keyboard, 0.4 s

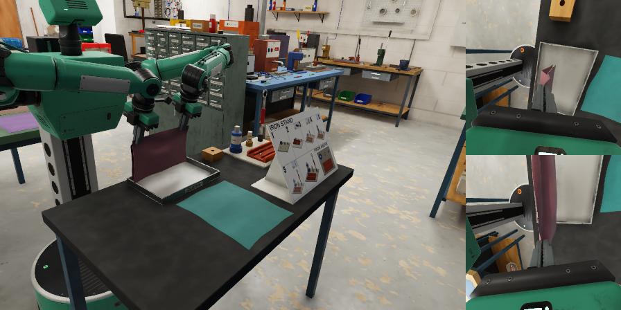R -298 376 946, -24 95 19, 81 31 -50, 2. L -173 373 1099, -24 95 19, 73 31 -61, 2. Base. Camera 1404, 2 40 92, 100 -6 0

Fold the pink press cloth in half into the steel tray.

R> a14 f3 w63 i3 q5 j1 x1 L> a15 f4 w63 i2 j2 x2
